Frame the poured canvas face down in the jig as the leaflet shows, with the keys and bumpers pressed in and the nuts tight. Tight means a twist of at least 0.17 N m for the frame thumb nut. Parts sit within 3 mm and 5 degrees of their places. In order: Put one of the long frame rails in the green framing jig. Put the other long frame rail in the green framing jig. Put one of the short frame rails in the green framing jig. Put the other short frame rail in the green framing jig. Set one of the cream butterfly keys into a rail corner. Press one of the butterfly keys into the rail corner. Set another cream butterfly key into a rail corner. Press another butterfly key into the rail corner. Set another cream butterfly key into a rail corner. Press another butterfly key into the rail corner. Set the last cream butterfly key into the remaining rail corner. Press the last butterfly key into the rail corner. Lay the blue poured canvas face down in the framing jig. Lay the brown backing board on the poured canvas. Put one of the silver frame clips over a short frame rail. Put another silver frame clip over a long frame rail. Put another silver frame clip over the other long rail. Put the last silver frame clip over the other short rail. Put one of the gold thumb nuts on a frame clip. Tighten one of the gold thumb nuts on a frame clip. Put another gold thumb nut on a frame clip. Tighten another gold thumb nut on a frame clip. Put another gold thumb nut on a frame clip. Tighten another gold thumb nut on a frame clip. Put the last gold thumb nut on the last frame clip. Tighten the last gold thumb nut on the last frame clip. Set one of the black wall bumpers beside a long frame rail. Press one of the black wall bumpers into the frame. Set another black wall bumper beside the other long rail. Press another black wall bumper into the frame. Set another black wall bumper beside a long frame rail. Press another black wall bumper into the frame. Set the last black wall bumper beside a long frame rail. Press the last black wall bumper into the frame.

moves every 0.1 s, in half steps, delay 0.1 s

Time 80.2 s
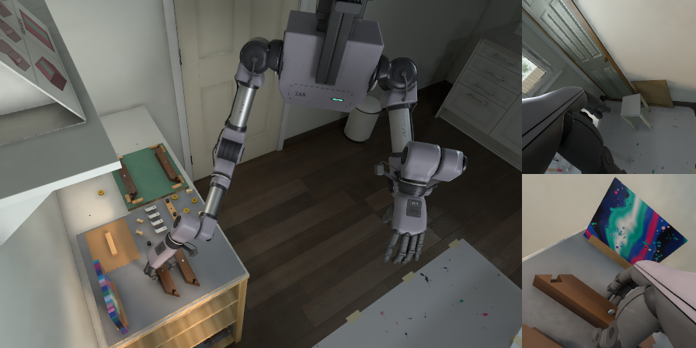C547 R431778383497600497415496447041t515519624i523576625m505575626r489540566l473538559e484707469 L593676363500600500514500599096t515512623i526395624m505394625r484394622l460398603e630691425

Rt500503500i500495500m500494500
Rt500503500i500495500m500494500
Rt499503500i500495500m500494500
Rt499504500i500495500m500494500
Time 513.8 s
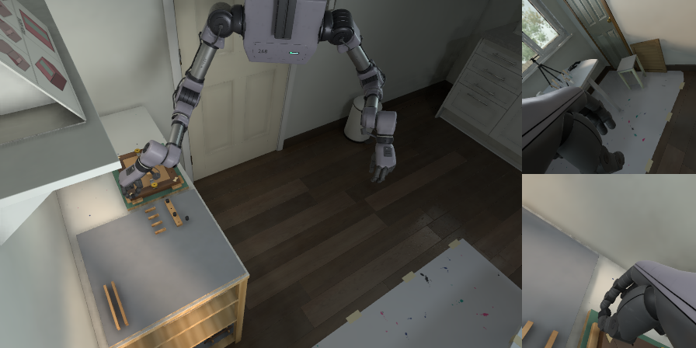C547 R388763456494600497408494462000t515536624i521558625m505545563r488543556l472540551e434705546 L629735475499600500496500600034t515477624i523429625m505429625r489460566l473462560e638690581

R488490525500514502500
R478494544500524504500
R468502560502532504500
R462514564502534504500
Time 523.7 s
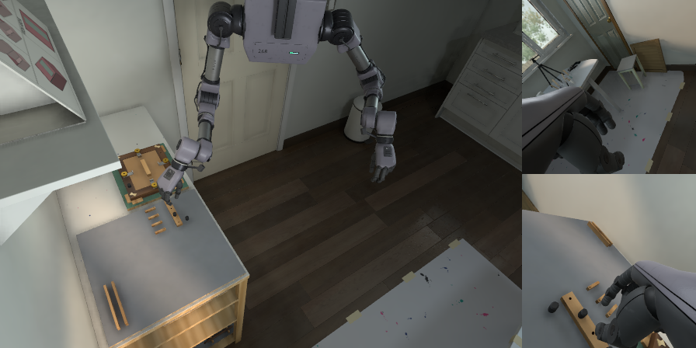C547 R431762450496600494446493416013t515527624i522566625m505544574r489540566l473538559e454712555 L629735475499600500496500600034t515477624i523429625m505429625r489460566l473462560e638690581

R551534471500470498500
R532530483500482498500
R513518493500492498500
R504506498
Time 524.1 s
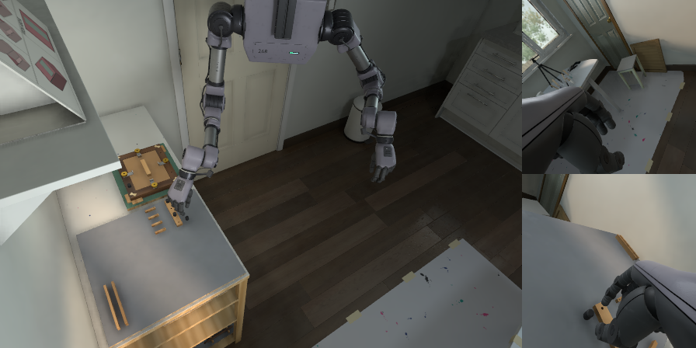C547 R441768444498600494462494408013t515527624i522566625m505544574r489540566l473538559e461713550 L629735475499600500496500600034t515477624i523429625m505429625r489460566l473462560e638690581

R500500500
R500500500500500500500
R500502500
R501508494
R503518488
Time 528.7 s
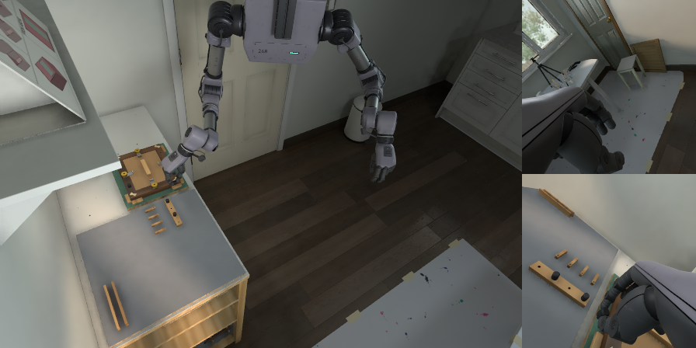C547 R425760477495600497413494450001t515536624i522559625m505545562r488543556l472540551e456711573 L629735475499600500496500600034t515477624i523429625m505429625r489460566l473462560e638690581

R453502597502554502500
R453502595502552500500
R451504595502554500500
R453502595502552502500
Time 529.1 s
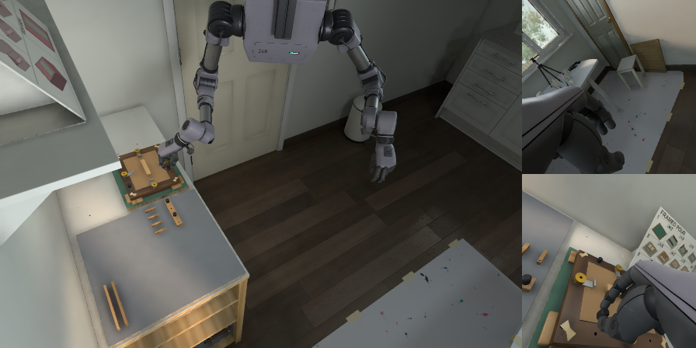C547 R415761498494600499401494487001t515536624i521559625m505545562r488543556l472540551e448707584 L629735475499600500496500600034t515477624i523429625m505429625r489460566l473462560e638690581

R451498597502554502500
R451504595502552500500
R454520587502548500500
R465530570502540500500
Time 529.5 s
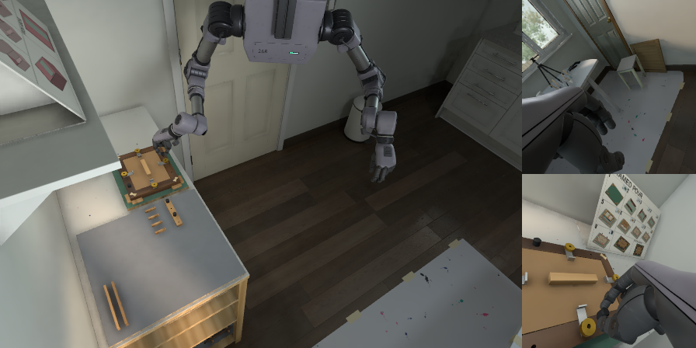C547 R406761516493600501403493521001t515536624i521559625m505545562r488543556l472540551e436699592 L629735475499600500496500600034t515477624i523429625m505429625r489460566l473462560e638690581

R477530547502528500500
R488522525502516500500
R495510511
hold
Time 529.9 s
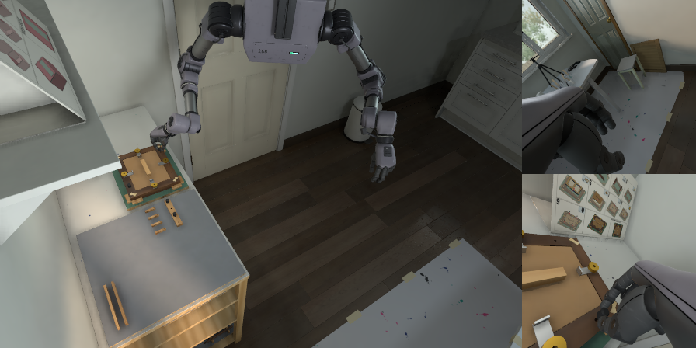C547 R399767530494600504412493546001t515536624i521559625m505545562r488543556l472540551e430695594 L629735475499600500496500600034t515477624i523429625m505429625r489460566l473462560e638690581

hold
R500502500500500504500
R502504500501500506500
R504506500500498504500
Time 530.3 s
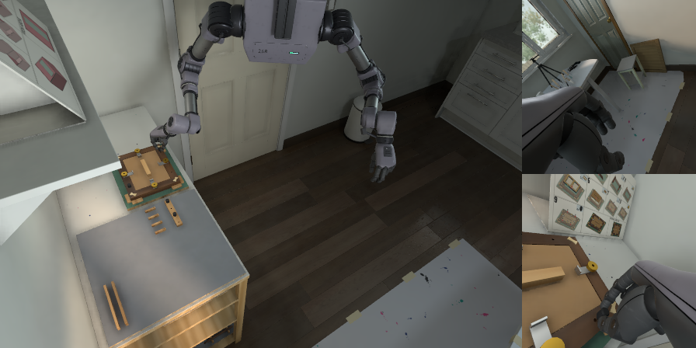C547 R399767530493600504412492547001t515536624i521559625m505545562r488543556l472540551e431696594 L629735475499600500496500600034t515477624i523429625m505429625r489460566l473462560e638690581

R502506498
R500506498
R500506500
R502506500
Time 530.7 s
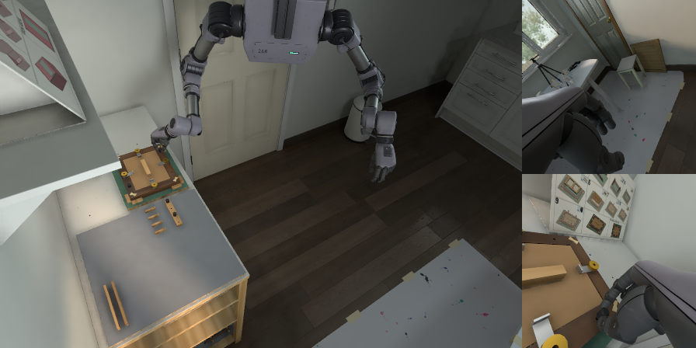C547 R399769530491600504412490546001t515536624i521559625m505545562r488543556l472540551e433697594 L629735475499600500496500600034t515477624i523429625m505429625r489460566l473462560e638690581

R502506500
R500506500
hold
hold
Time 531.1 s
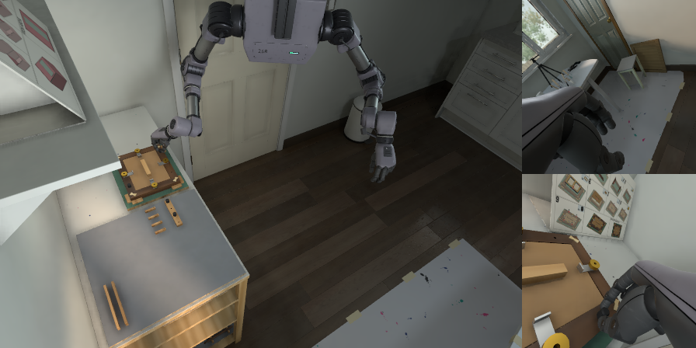C547 R399770530491599504412490546001t515536624i521559625m505545562r488543556l472540551e434698593 L629735475499600500496500600034t515477624i523429625m505429625r489460566l473462560e638690581

hold
R502506502498500504500t503512496i499487495m500500501
R504510502499500508500t504520492i498480490
R504512502t504523491i498477489
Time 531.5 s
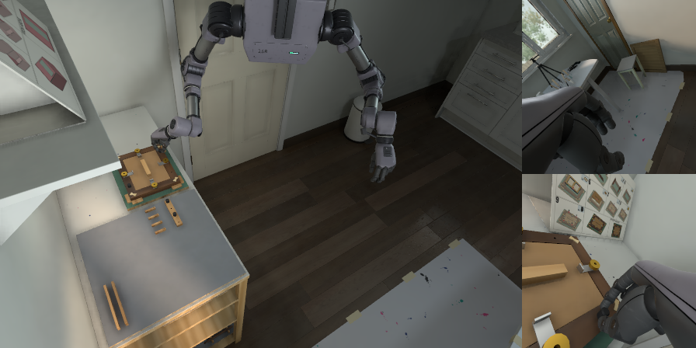C547 R399770530490599504412489546001t515536624i521559625m505545563r488543556l472540551e435698593 L629735475499600500496500600034t515477624i523429625m505429625r489460566l473462560e638690581

R502512502t505523491i498477489
R502514502
R502516502m500500499
R500518504
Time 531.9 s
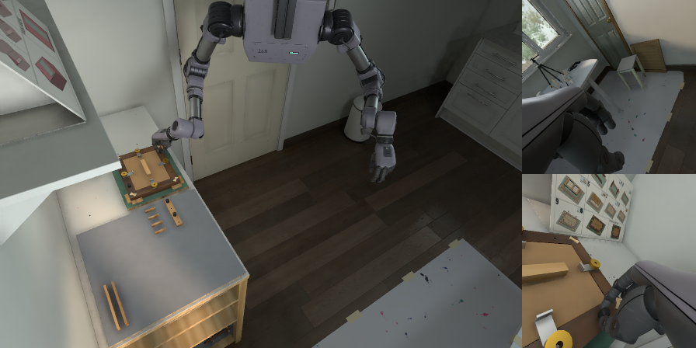C547 R400771530487599503412487546000t513537623i521558625m505545563r488543556l472540551e437699593 L629735475499600500496500600034t515477624i523429625m505429625r489460566l473462560e638690581

R500522504t505522491
R501522506
R501520508t505516494i499482492
R501514508t503505499i500494498
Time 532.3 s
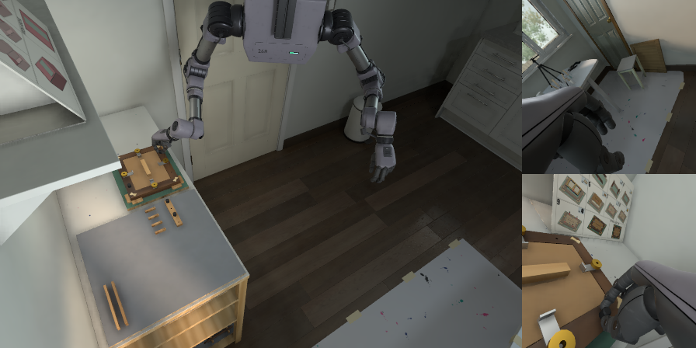C547 R399771529487599503412487546000t511539623i521558625m505545562r488543556l472540551e437699593 L629735475499600499496501600034t515477624i523429625m505429625r489460566l473462560e638690581

R501508508t501499500i500500499
R501508508i500500499
R501506506t500498500i500499499
R501496506i500499500
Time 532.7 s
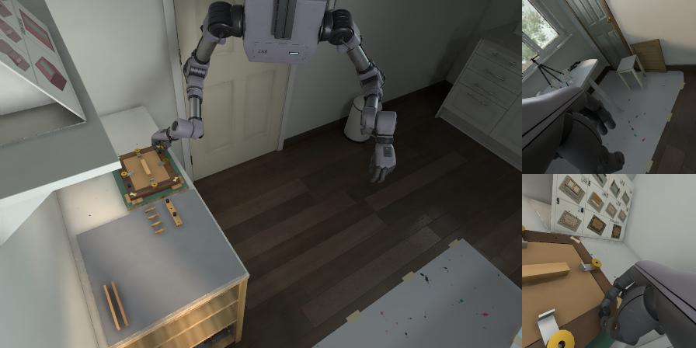C547 R399771530488599503412488546000t512538622i522561625m505545562r488543556l472540551e437699593 L629735475499600499496500600034t515477624i523429625m505429625r489460566l473462560e638690581

R501484506t500496501i500501500
R500476502t500497500
R498476498i500501500
R498486498t501497501m500499505r500498504l500499503
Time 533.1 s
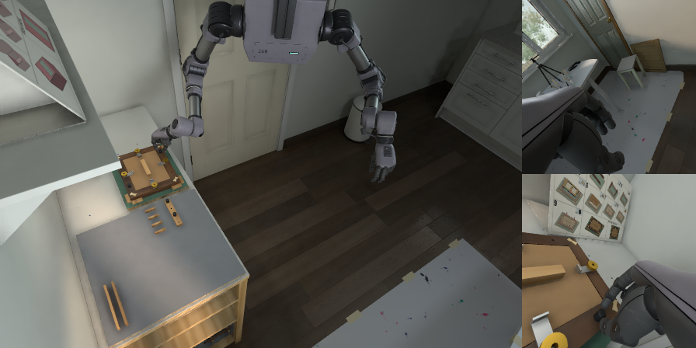C547 R400769531488599504412487546003t512535623i522561625m505545562r488543556l472540551e435698594 L629735475499600500496500600034t515477624i523429625m505429625r489460566l473462560e638690581

Rt502497501m500498507r500497506l501498505
Rt502497501i500501500m500498507r500498507l501498506
Rt502498501i500501501m500500506r500499505
R502500500m500501505r500500504l500500503
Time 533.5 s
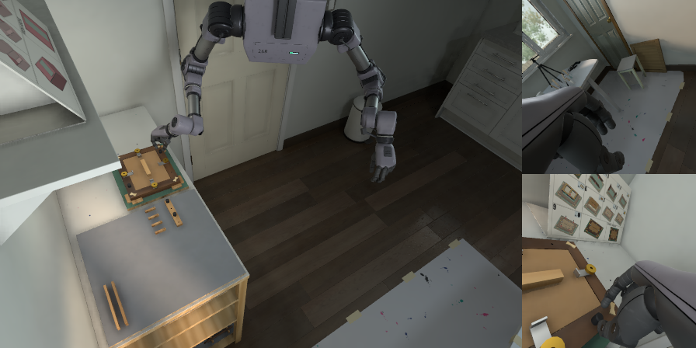C547 R399767530487599504412487546007t514531624i522562625m505543569r489540562l473538556e434697594 L629735475499600500496500600034t515477624i523429625m505429625r489460566l473462560e638690581

R504498502
R504496502
R502496502
hold
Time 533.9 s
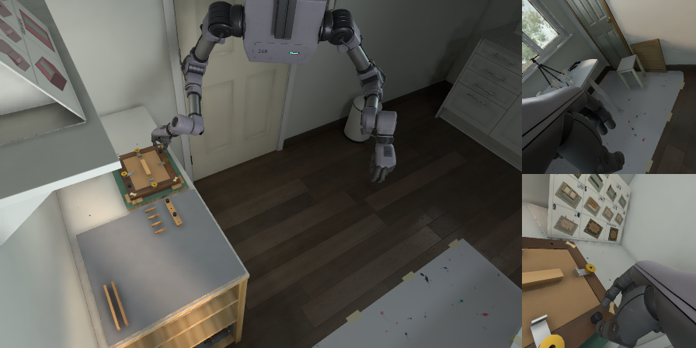C547 R400766530487599504412487546009t515529625i522563626m505544574r489540566l473538559e435697595 L629735475499600500496500600034t515477624i523429625m505429625r489460566l473462560e638690581

hold
Rt501503500i500497500
Rt500506500i499494500
Ri499493500
Rt500505500i499493500
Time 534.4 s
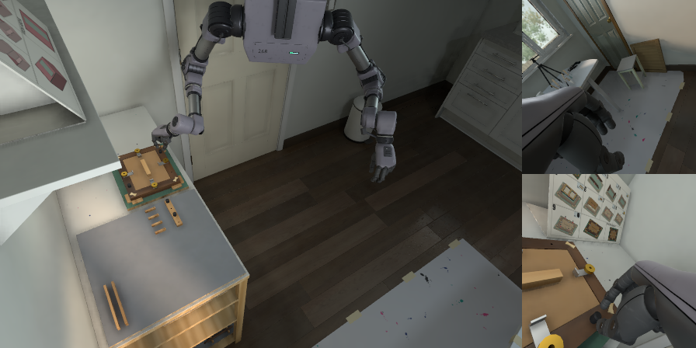C547 R400766531487599504412487546003t515533625i521559626m505544574r489540566l473538559e435697595 L629735475499600500496500600034t515477624i523429625m505429625r489460566l473462560e638690581

Rt500505500i499493500
Rt500505500i499494499
Rt500505500
R500504500t500502499i500497499
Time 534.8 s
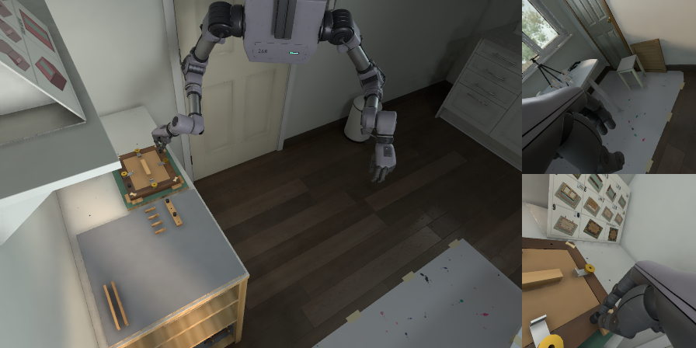C547 R400766531487599504412487546000t515539625i521551626m505544574r489540566l473538559e435697595 L629735475499600500496500600034t515477624i523429625m505429625r489460566l473462560e638690581

R500508500t501507497i499492497m500500499r500500499l500500499
R502510500t502512495i499486494m500500497r500500497l500500497
R500510500t502516494i499483493
R500510500m500500497r500500497l500500498
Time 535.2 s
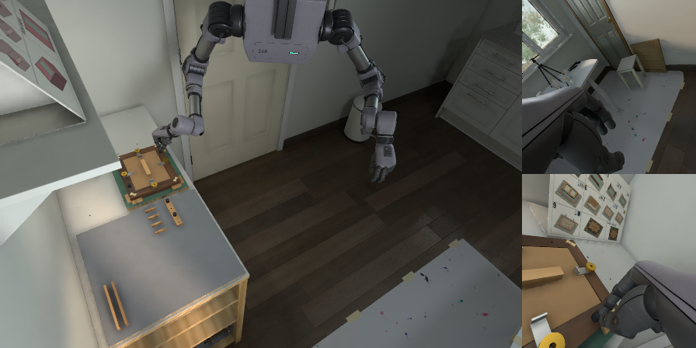C547 R400767531487599504412487546000t514541624i521549625m505544572r489540564l473538557e435698595 L629735475499600500496500600034t515477624i523429625m505429625r489460566l473462560e638690581

R500510500m500500497r500500497l500500498
R502510500t503508498i500494498m500500497r500500497l500500498
R502510500m500500497r500501497l500501498
Rt503508499i500496499r500501499
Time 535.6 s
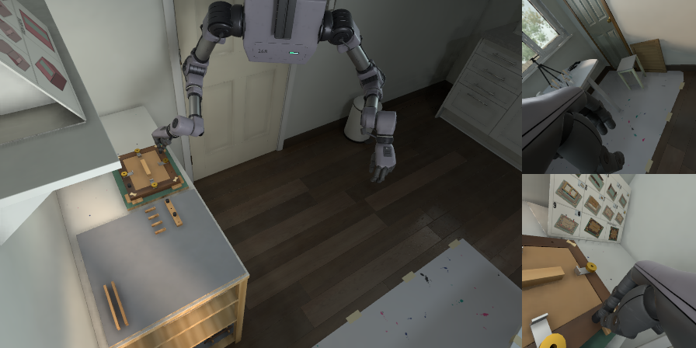C547 R400768531487599504412487546000t513540624i520547624m505544568r489540560l473538555e436698594 L629735475499600500496500600034t515477624i523429625m505429625r489460566l473462560e638690581

Rt503506499i500499500m500500501r500500501l500500501
R504502500t502503500i500502501m500500503r500500503l500499503
R504494500t502505499i500499500m500500504r500499504
R502484502t502502499i500501500m500500503l500500502
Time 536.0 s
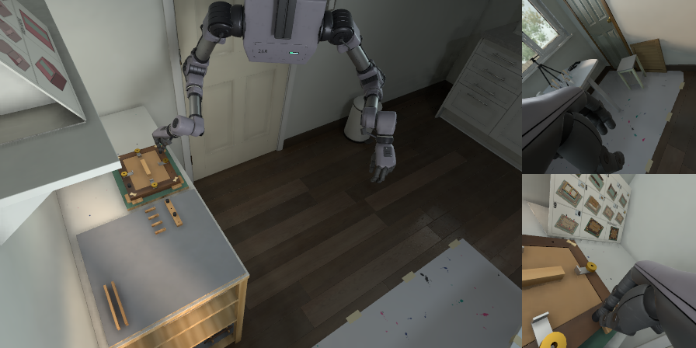C547 R400768530487599504412487546000t513540625i521550626m505544569r489541561l473538556e436698594 L629735475499600500496500600034t515477624i523429625m505429625r489460566l473462560e638690581

R500476500t502494500i501509501m500500503r500500503l500500502
R500482500t501489500i501516502m500500503r500500503l500500503
Ri501514500
hold
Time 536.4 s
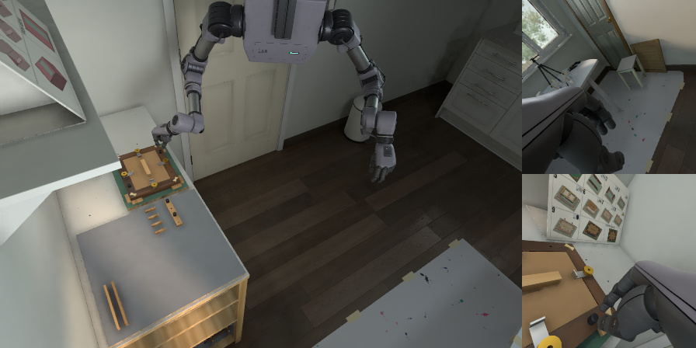C547 R400764530487599504412487546003t515533625i521560628m505544573r489540566l473538559e434697595 L629735475499600500496500600034t515477624i523429625m505429625r489460566l473462560e638690581

Ri500502499
hold
R502498496t500499500
R504490483498496500500t500497500i500502500
R510486463498492498500
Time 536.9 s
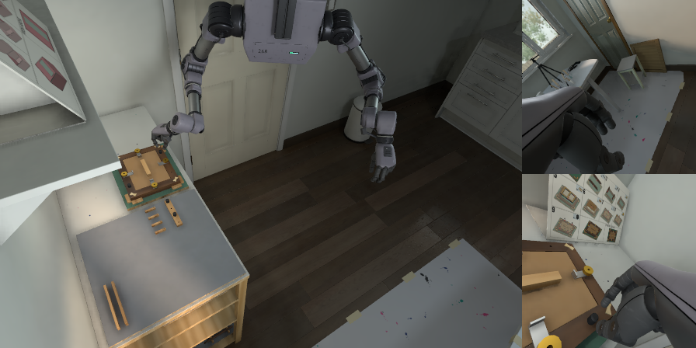C547 R400764530487599504412487546009t515530625i522564626m505544574r489540566l473538560e434697595 L629735475499600500496500600034t515477624i523429625m505429625r489460566l473462560e638690581

R520486438500486498500
R526490417500482498500
R529494409500480498500
R529498407500478498500
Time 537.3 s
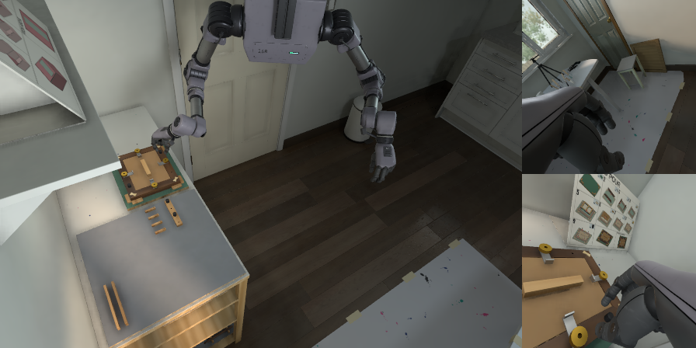C547 R403761520488599502409488539012t514527625i522566626m505544574r489540566l473538560e439702588 L629735475499600500496500600034t515477624i523429625m505429625r489460566l473462560e638690581

R529498407500478496500
R531498404500478496500
R533500404500478498500
R533504404500478498500
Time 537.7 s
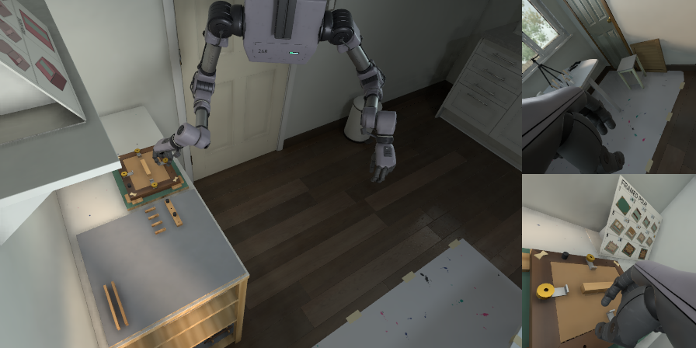C547 R410760500491600501403491524013t514527625i522566626m505544574r489540566l473538560e448710573 L629735475499600500496500600034t515477624i523429625m505429625r489460566l473462560e638690581

R530504402500478498500
R527506409500480498500
R526518415500480496500
R521530428500482496500
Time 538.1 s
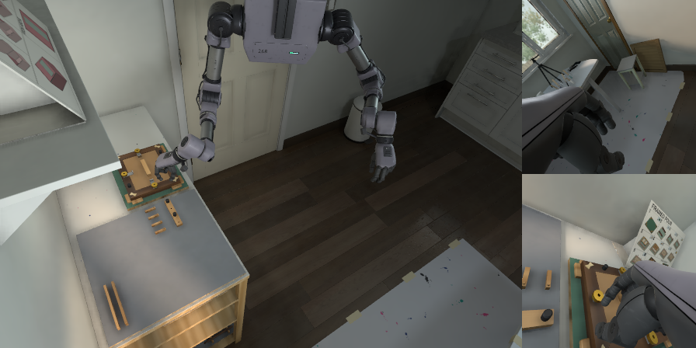C547 R417761477492600500401492506013t514527625i522566626m505544574r489540566l473538560e457713556 L629735475499600499496500600034t515477624i523429625m505429625r489460566l473462560e638690581

R513530450498488498500
R509524471498494500500
R505514487
hold
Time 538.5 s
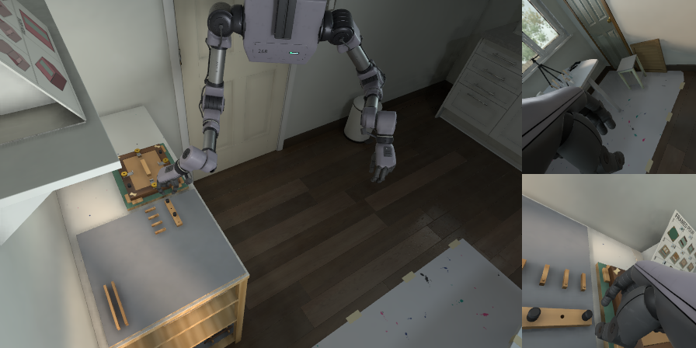C547 R421767465494600499400494497013t514527625i522566626m505544574r489540566l473538560e461712547 L629735475499600499496500600034t515477624i523429625m505429625r489460566l473462560e638690581

hold
hold
hold
R496508496
